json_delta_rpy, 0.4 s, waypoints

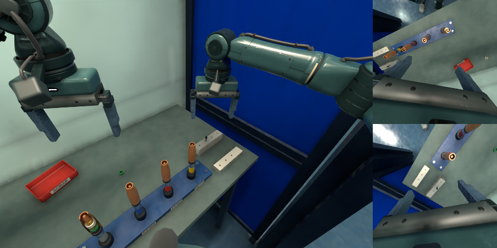R 537 -139 276, 0 0 -100, 8 100 0, 110. L 383 164 369, 0 0 -100, 0 100 0, 110. Base. Camera 114 -9 595, 77 -9 -64, -11 -99 0

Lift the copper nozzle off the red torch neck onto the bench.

{"right": {"position": {"x": -0.3, "y": 0.3, "z": -0.4}, "grip": 0.53}, "left": {"position": {"x": 12.5, "y": -44.6, "z": -32.3}, "rotation": {"roll": 0.0, "pitch": 0.0, "yaw": 9.6}, "grip": 0.55}, "base": {"forward": -0.1, "left": -0.1, "turn_left": 0.0}}
